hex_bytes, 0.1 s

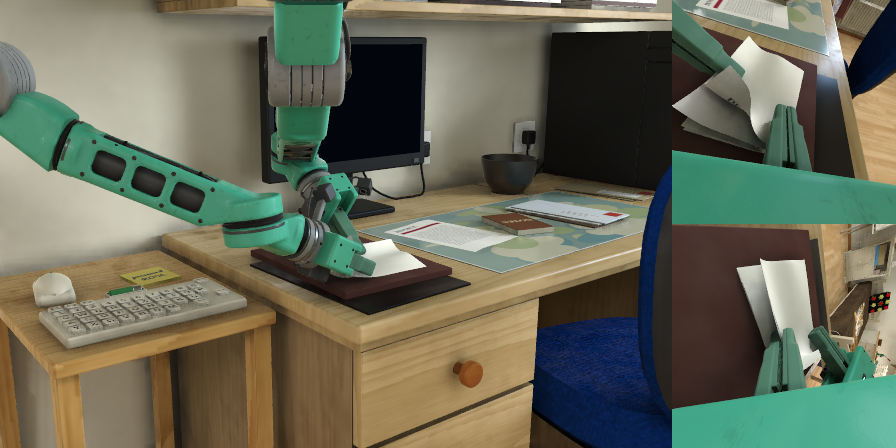R 40 339 1158, 47 64 -61, 36 -77 -53, 2. L 56 337 1096, 69 46 56, 63 0 -78, 0. Base. Camera 360, 0 23 97, 100 0 0

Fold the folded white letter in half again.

7FE8217DB7F57FF7E4D62800800800800800800FF9800800800
